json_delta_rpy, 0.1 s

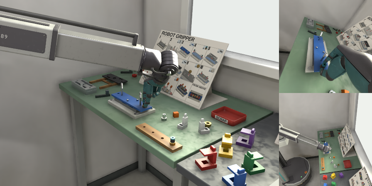R 594 -377 59, -15 17 -97, 73 68 0, 5, tips 15 30 122, 16 65 123, 6 36 87, -9 31 79, -18 32 70. Base. Camera -281 -968 529, 76 53 -38, 58 -82 0

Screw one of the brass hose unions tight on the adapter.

{"arm": {"position": {"x": 0.4, "y": -0.2, "z": 0.0}, "rotation": {"roll": 0.0, "pitch": 0.0, "yaw": -0.2}, "grip": 0.00, "index": {"index_x": 0.5, "index_y": -1.2, "index_z": -0.6}}}
